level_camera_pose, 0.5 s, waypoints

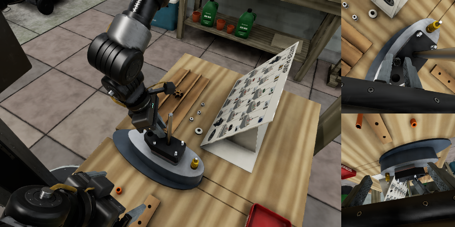R -87 477 160, 35 81 47, -80 0 60, 110. L 0 521 361, 44 90 -2, -4 -1 -100, 22. Base. Camera 1468, 4 77 63, 100 -5 0
R478619290535581547420500560110 L500630340544590498496499400022 B500500500

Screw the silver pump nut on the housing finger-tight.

L500630340544590500500500400022
